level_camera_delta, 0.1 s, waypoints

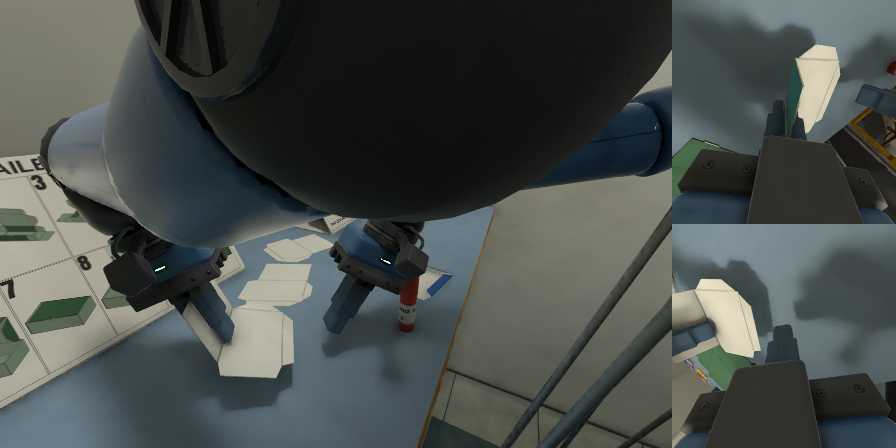R -6 264 337, -52 84 -15, 81 54 24, 0. L -145 247 298, 35 94 5, 92 -35 14, 4. Base. Camera 321, -1 35 94, 100 2 0

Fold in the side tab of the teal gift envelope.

R483520483500522501501 L497500500500511498496 B500500500
